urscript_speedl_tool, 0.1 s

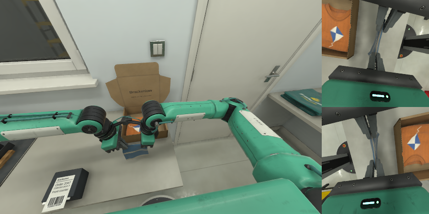R -82 469 246, -27 96 -3, -15 -1 99, 8. L -166 470 237, 27 96 5, 16 0 -99, 3. Base. Camera 647, 0 69 73, 100 0 0

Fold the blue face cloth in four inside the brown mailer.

speedl(in_tool([0.021, 0.080, -0.085, -0.12, -0.01, 0.05]), a=5) # right
rq_move(237) # right
speedl(in_tool([0.025, -0.086, -0.078, 0.11, -0.01, 0.04]), a=5) # left
rq_move(253) # left
set_base([0.000, 0.000, 0.00])
